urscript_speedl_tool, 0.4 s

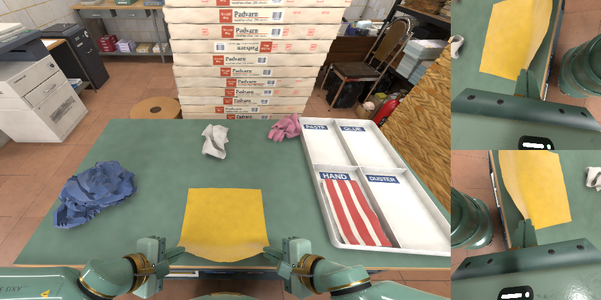R 119 563 129, -49 74 45, 1 -51 86, 2. L -126 563 130, 50 75 44, 0 51 -86, 2. Base. Head 0 48. Camera 1458, 0 74 67, 100 0 0

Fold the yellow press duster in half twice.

speedl(in_tool([0.010, 0.085, -0.017, 0.33, 0.00, 0.20]), a=5) # right
rq_move(255) # right
speedl(in_tool([0.008, -0.088, -0.014, -0.33, 0.00, -0.20]), a=5) # left
rq_move(255) # left
set_base([0.000, 0.000, 0.000])
set_head([0.00, 0.00])
